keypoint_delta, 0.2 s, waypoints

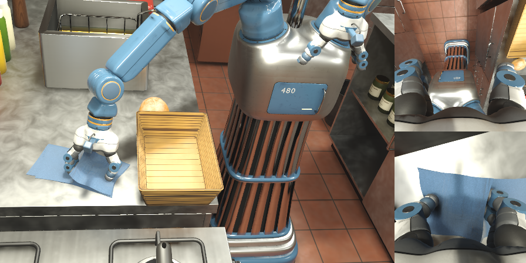R -166 798 797, -11 94 -33, -98 -5 19, 72, tips 0 -47 117, 15 46 119, -15 48 118. L 388 488 927, 0 100 0, -99 0 -12, 115, tips 0 72 116, 15 -71 117, -15 -71 117. Camera 825, 8 63 77, 99 -12 0

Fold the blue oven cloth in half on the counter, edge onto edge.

R500503500492500502504499500t500503499i500498499m500496499 L500500500
